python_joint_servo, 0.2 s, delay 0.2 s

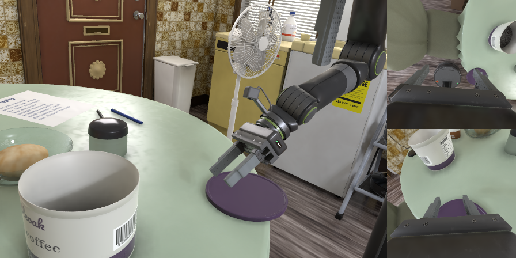R joints -15 -2 93 -21 -28 -139, 453 -282 58, 77 -21 -61, -42 -88 -23, 55. L joints 61 -15 58 -1 -116 25, 619 -19 344, 0 0 -100, 0 -100 0, 110. Torso joints 857. Camera 928 44 386, -69 -61 -39, -69 72 10
right.servo_j([-0.254, -0.039, 1.621, -0.370, -0.487, -2.425])
right.gripper.move(0.055)
left.servo_j([1.068, -0.266, 1.007, -0.017, -2.022, 0.440])
left.gripper.move(0.110)
torso.move(0.857)

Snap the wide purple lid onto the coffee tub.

right.servo_j([-0.391, -0.040, 1.609, -0.313, -0.156, -2.238])
right.gripper.move(0.049)
left.servo_j([1.070, -0.265, 1.004, -0.016, -2.019, 0.440])
